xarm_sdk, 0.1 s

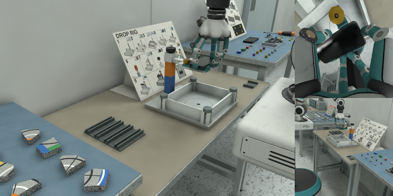R 416 -209 197, 3 0 -100, -100 -6 -3, 43, tips 0 -55 147, 63 -17 147, 7 14 147, -12 13 148, -73 -23 147. Base. Camera 36 642 471, 56 -71 -42, -79 -62 0
arm.set_servo_cartesian([416.0, -208.8, 197.2, -178.5, 0.0, -86.3])
arm.set_gripper_position(232)
arm.move_thumb(0.0, -55.2, 147.4)
arm.move_index(63.3, -17.0, 147.0)
arm.move_middle(6.7, 14.0, 146.8)
arm.move_ring(-11.9, 13.3, 147.6)
arm.move_little(-73.4, -23.3, 146.5)
base.move(0.0, 0.0, 0.0)

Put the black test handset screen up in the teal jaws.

arm.set_servo_cartesian([415.5, -208.4, 195.2, -178.5, 0.0, -86.3])
arm.set_gripper_position(151)
arm.move_thumb(0.0, -41.7, 145.8)
arm.move_index(56.3, -15.5, 147.3)
arm.move_middle(7.7, 2.5, 142.1)
arm.move_ring(-13.3, 8.0, 146.0)
arm.move_little(-70.7, -22.8, 146.9)
